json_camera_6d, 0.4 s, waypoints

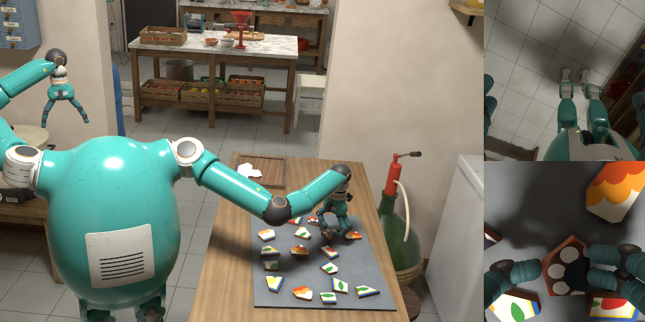R 318 251 1628, -4 89 46, 65 37 -66, 38, tips 0 -28 129, 12 27 130, -12 27 131. L -657 -149 1701, -4 89 46, 95 -11 31, 126, tips 0 75 145, 12 -74 147, -12 -74 147. Base. Camera 993, 4 -89 -46
{"right": {"position": [0.318, 0.251, 1.628], "rotation": [0.756, -0.277, 0.593, 0.653, 0.370, -0.660], "gripper": 0.038, "thumb": [0.000, -0.028, 0.129], "index": [0.012, 0.027, 0.130], "middle": [-0.012, 0.027, 0.131]}, "left": {"position": [-0.657, -0.149, 1.701], "rotation": [-0.321, -0.450, 0.833, 0.946, -0.111, 0.305], "gripper": 0.126, "thumb": [0.000, 0.075, 0.145], "index": [0.012, -0.074, 0.147], "middle": [-0.012, -0.074, 0.147]}, "base": [0.000, 0.000, 0.000]}

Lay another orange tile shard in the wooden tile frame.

{"right": {"position": [0.301, 0.217, 1.651], "rotation": [0.722, -0.289, 0.628, 0.690, 0.361, -0.627], "gripper": 0.023, "thumb": [0.000, -0.021, 0.127], "index": [0.012, 0.022, 0.128], "middle": [-0.012, 0.021, 0.129]}, "left": {"position": [-0.657, -0.149, 1.701], "rotation": [-0.321, -0.450, 0.833, 0.946, -0.111, 0.305], "gripper": 0.126, "thumb": [0.000, 0.075, 0.145], "index": [0.012, -0.074, 0.147], "middle": [-0.012, -0.074, 0.147]}, "base": [0.000, 0.000, 0.000]}
